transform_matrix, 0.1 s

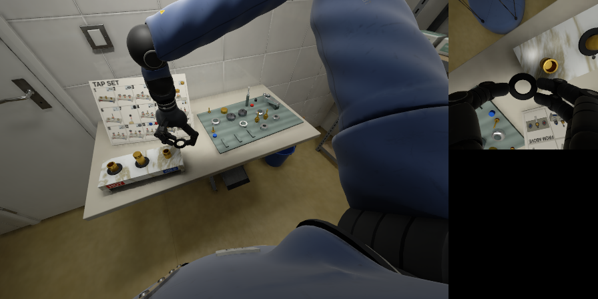R 604 31 111, -1 -1 -100, 45 89 -1, 44, tips 0 -36 160, 15 32 160, -15 31 160. Base. Camera 131 -25 591, 62 -18 -77, -28 -96 0
matrix: -0.892 0.451 -0.006 0.604 0.451 0.892 -0.008 0.031 0.001 -0.010 -1.000 0.111; gripper: 0.044; thumb: 0.000 -0.036 0.160; index: 0.015 0.032 0.160; middle: -0.015 0.031 0.160
base: 0.000 0.000 0.000

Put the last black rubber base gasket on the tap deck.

matrix: -0.885 0.466 -0.003 0.596 0.466 0.885 -0.001 0.078 0.003 -0.002 -1.000 0.113; gripper: 0.029; thumb: 0.000 -0.031 0.158; index: 0.015 0.028 0.158; middle: -0.015 0.028 0.159
